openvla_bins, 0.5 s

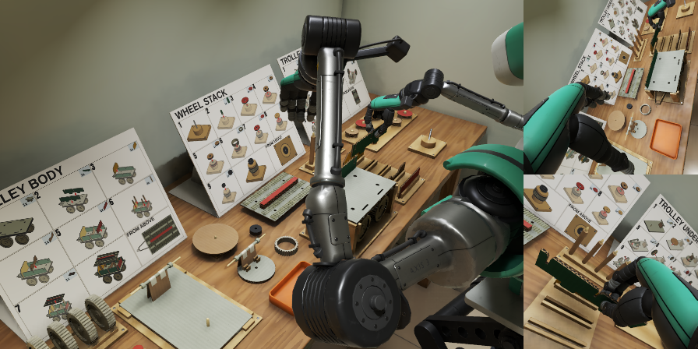R 325 -123 1426, -12 78 62, -78 -46 42, 1, tips 15 37 124, 24 54 125, 6 53 125, -10 40 60, -22 40 54. L 88 -72 830, -1 83 55, 13 55 -83, 96, tips 15 12 123, 21 -106 124, 4 -106 125, -13 -107 122, -28 -104 102. Base. Camera 812, 1 -83 -55

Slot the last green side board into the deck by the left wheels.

137 110 59 115 138 113 0 128 128 128 128 128 128 128 128 128 128 128 128 128 128 128 128 128 128 128 128 128 255 128 128 128 128 128 128 128 128 128 128 128 128 128 128 128 128 128 128
